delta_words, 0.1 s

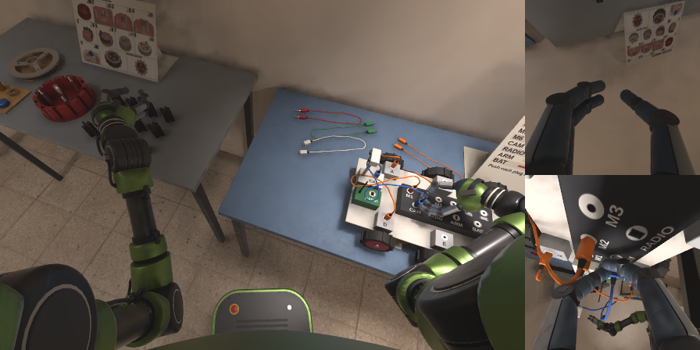R 493 710 317, -64 75 17, 2 23 -97, 0, tips 0 -10 143, 12 -5 142, -12 15 147. L -358 493 540, 1 27 96, -91 -40 12, 21, tips 0 20 145, 12 -18 146, -12 -19 147. Base. Head -1 60. Camera 1648, 0 87 50, 100 0 0

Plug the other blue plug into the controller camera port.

R left 1 down 8 tipaway 0t500522488i500493496m500476490 L right 1 away 1 tipaway 0 close 1t500499500i500501500m500500500
